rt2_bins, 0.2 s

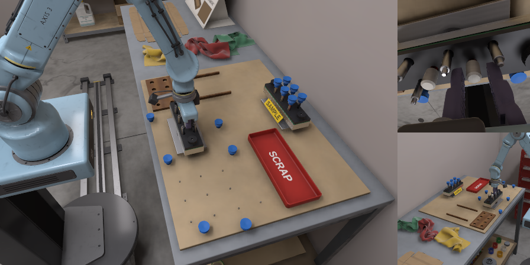R 486 -19 104, 0 0 -100, 0 -100 0, 25. Base. Camera 368 -617 683, 18 66 -73, 96 -27 -2

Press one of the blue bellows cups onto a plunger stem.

0 127 123 142 128 128 128 168 128 128 128
